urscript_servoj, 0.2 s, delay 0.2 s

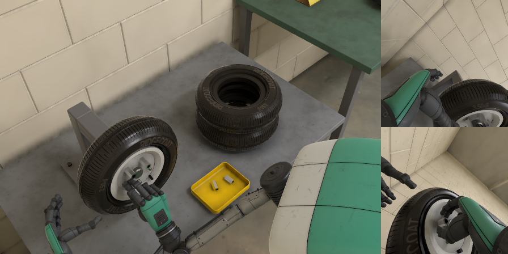R joints 54 10 -95 65 106 95 -59, 590 -5 256, 99 -15 -1, 0 -4 100, 29, tips 15 25 124, 24 70 125, 7 68 125, -10 40 65, -21 40 58. L joints 29 13 -3 73 95 -43 10, 647 126 274, 19 -98 -1, -98 -19 1, 96, tips 15 21 118, 21 -115 119, 4 -115 120, -13 -116 117, -28 -113 96. Torso joints 268. Base. Camera 25 358 1208, 45 -50 -74, -77 -64 -4
servoj([0.9442, 0.1685, -1.6589, 1.1422, 1.8512, 1.6552, -1.0280]) # right
rq_move(178) # right
set_thumb([0.015, 0.025, 0.124]) # right
set_index([0.024, 0.070, 0.125]) # right
set_middle([0.007, 0.068, 0.125]) # right
set_ring([-0.010, 0.040, 0.065]) # right
set_little([-0.021, 0.040, 0.058]) # right
servoj([0.5020, 0.2270, -0.0524, 1.2805, 1.6656, -0.7585, 0.1747]) # left
rq_move(0) # left
set_thumb([0.015, 0.021, 0.118]) # left
set_index([0.021, -0.115, 0.119]) # left
set_middle([0.004, -0.115, 0.120]) # left
set_ring([-0.013, -0.116, 0.117]) # left
set_little([-0.028, -0.113, 0.096]) # left
set_torso([0.268])
set_base([0.000, 0.000, 0.0000])

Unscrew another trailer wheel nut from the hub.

servoj([0.8561, -0.1311, -1.3650, 0.8832, 2.0713, 1.8521, -0.2277]) # right
rq_move(177) # right
set_index([0.023, 0.069, 0.125]) # right
set_middle([0.006, 0.069, 0.125]) # right
set_little([-0.021, 0.039, 0.059]) # right
servoj([0.5030, 0.2259, -0.0507, 1.2751, 1.6685, -0.7604, 0.1697]) # left
set_thumb([0.015, 0.020, 0.118]) # left
set_index([0.021, -0.114, 0.119]) # left
set_ring([-0.013, -0.115, 0.117]) # left
set_little([-0.028, -0.112, 0.097]) # left
set_base([0.000, 0.000, -0.0009])
